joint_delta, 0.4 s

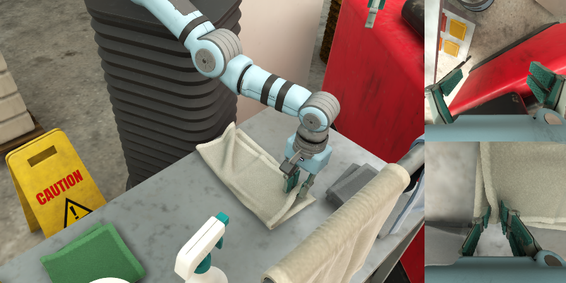R joints 53 12 32 7 -88 -80, 511 -318 27, -3 1 -100, -94 35 3, 22. L joints 69 0 46 0 -115 0, 552 212 213, 0 0 -100, 0 100 0, 120. Torso joints 381. Camera 569 -896 714, -31 65 -70, 91 42 -1

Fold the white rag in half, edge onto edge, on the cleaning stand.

R501503496502502497484 L500500499500501500500
